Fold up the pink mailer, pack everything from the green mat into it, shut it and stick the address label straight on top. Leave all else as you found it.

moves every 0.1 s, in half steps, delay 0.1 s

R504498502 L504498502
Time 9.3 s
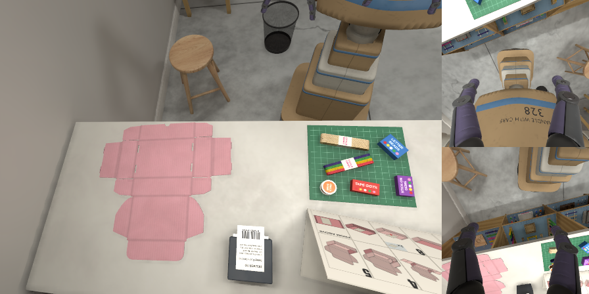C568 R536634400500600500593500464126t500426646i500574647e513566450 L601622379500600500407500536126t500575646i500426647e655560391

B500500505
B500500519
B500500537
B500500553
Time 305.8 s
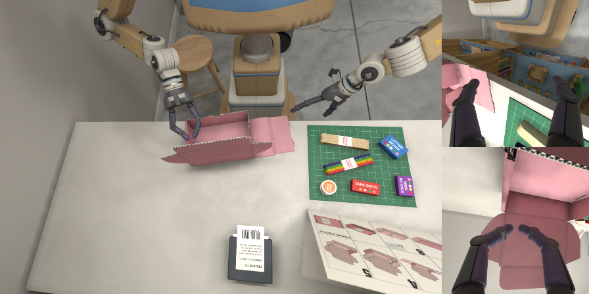C568 R455664319521554419596504527007t500489646i500512647e392631410 L556692345450586495586550509126t500574646i500426647e639608365

R514500504508478506500t500505500i500495500 L500510500
R514500502514476513500t500504500i500495500 L498510499
R512500503516474513500t500503499i500495498 L498508499
R512500503518474514500t500513493i500481490 L499508502
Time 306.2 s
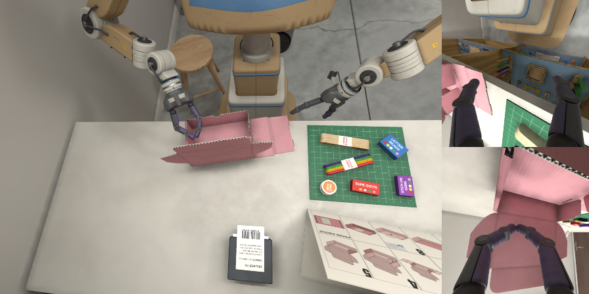C568 R458665319530559425591506541000t500494647i500508647e387625405 L556695344450586495586550509126t500574646i500426647e638610365

R510502502518474514500t500524486i500467478 L500508500
R510502502517474516500t500531479i500458467 L502508501
R510502502519472517500 L502508501
R513500501519472517500 L501508503
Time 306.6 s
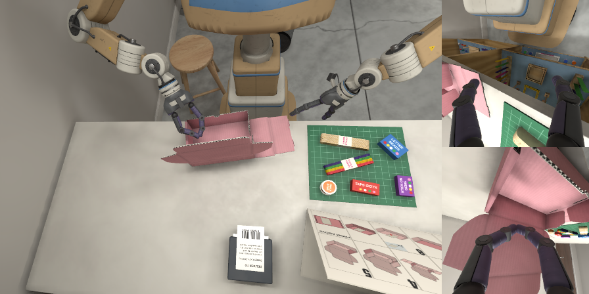C568 R460666320536570438581509557000t500497645i500506646e384619393 L556697344450587495586550508126t500574646i500426647e638611365

R513500501519474517500t500528480 L499508502
R513500501517474516500 L499510502e495502491
R512500498517474516500e524472430 L499512502
R512500498518474514500 L499510502
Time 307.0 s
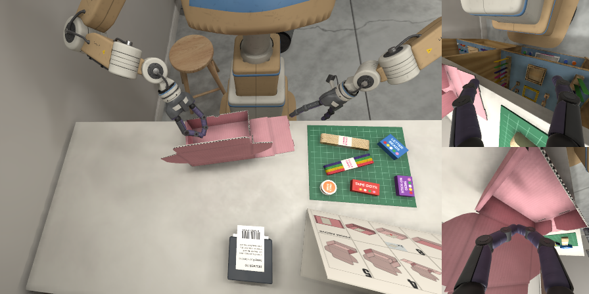C568 R463667320538580454569509572000t500497645i500506646e388615380 L556699344450587495586550508126t500574646i500426647e637611365

R514498497518474514500 L499508502
R514500502518474514500e534472436 L499510502
R513500501517474516500e534464436 L499510502
R513502501517474516500e536460442 L500508504
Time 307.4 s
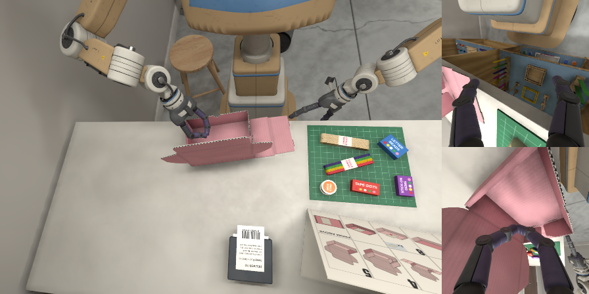C568 R466667320537588471553506584000t500497645i500506646e393610367 L556702344450586495586550508126t500574646i500426647e636612365

R515508500515474515500e541464446 L500506504
R518524499512480512500e538478458 L501508503
R520542498508488508500e534494471 L502510501
R520556500 L500508500
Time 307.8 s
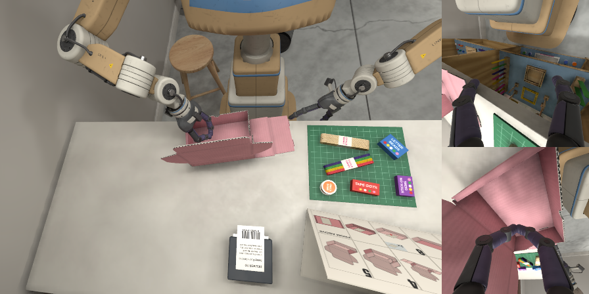C568 R469672320532594485539501592000t500497645i500506646e401603357 L556704344450586495586550509126t500574646i500426647e636614365

R518564504 L499508502
R515562505500500500500 L498508504
R515552505 L498504504
R509530504 L499500502
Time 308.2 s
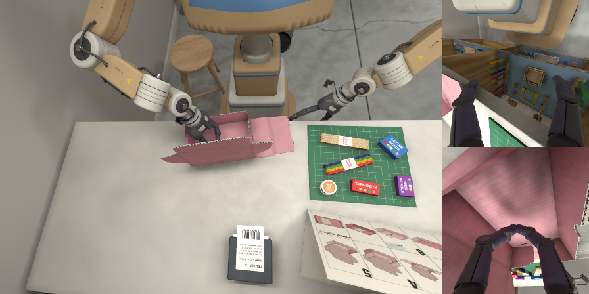C568 R473684320531594487538500593000t500497645i500506646e406608356 L556706344450586495586550509126t500574646i500426647e635615365

R503510503
hold
hold
R499500502
R499506502
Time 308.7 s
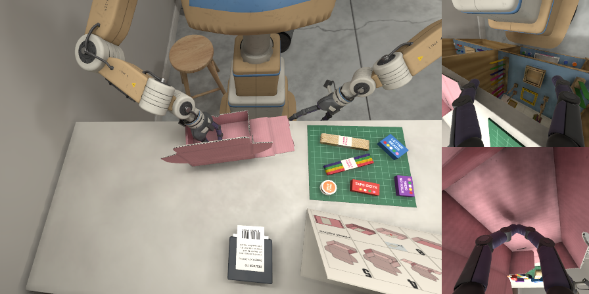C568 R474687320531594487538500593000t500497645i500506646e407610356 L556706344450586495586550508126t500574646i500426647e635615365

R499510502
R502512501
R502514501
R502514501
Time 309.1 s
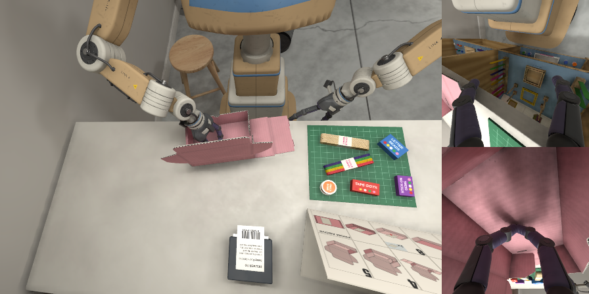C568 R474689320531594487538500593000t500497645i500506646e408611356 L556706344450586495586550508126t500574646i500426647e635615365

R501516503
R504514502500500500500
hold
R504512502
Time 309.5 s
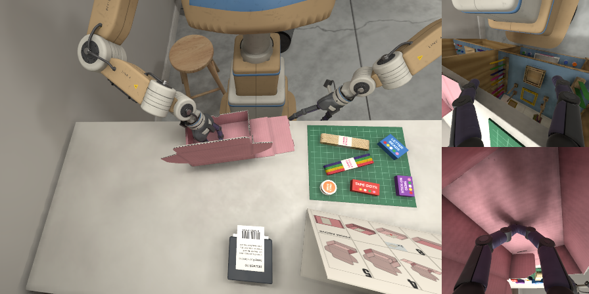C568 R474689320531594486538501593000t500497644i500507645e408611356 L556706344450586495586550508126t500574646i500426647e635615365

R504510502
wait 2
L497498501
R504508502 L493498501
R504506502 L489500500
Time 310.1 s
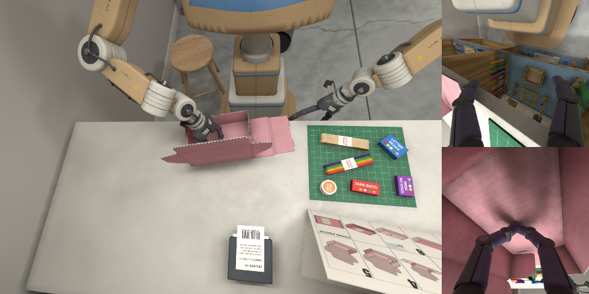C568 R474689320531594487538501593000t500497644i500507645e408611356 L556706344450586495586550508126t500574646i500426647e635615365

L487498501
L485498500
L485498500
L487500499
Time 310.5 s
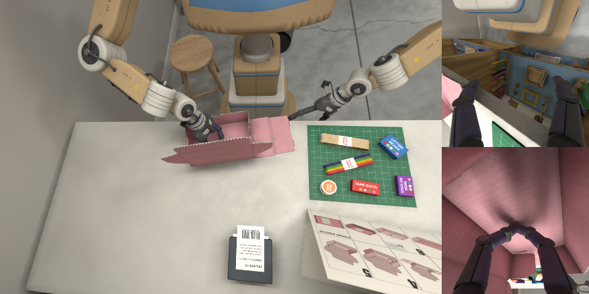C568 R474689320531594487538501593000t500497644i500506646e408611356 L553706344450586495586550508126t500574646i500426647e633616364

L489498500
L489494500
L487492501
R503508503 L491492500
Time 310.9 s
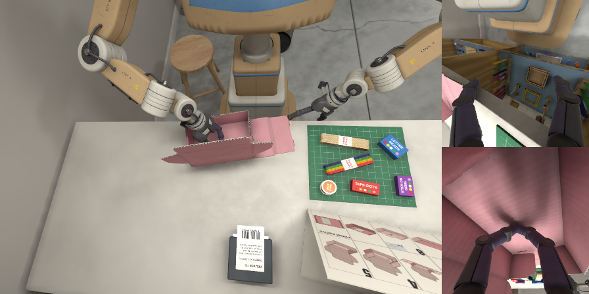C568 R474689320531594486538501593000t500497644i500506646e408611356 L551706344450586495586550508126t500574646i500426647e632617363

L494488499
L496486500i500496499
L496486500i500495498
L497486501
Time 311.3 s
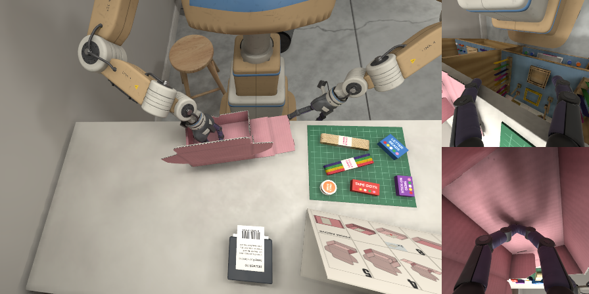C568 R474689320531594486538501593000t500497644i500506645e408611356 L550705343450586495586550508126t500574646i500429648e632617363

L496484500i500495498
L496484500i500494498
L496484500
L496484500i500495497
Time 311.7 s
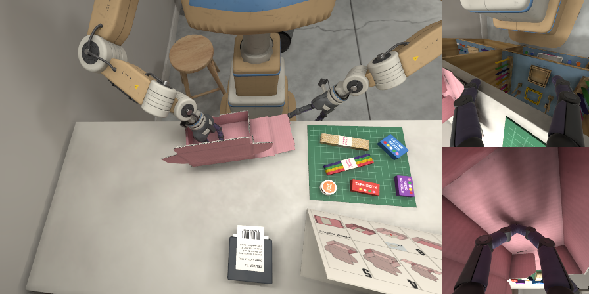C568 R474689320531594486538501593000t500497644i500506645e408611356 L550702343450586495586551508126t500574646i500427647e633615362

L496484500i500496498
L497486501
L497486501
L497486501i500498499
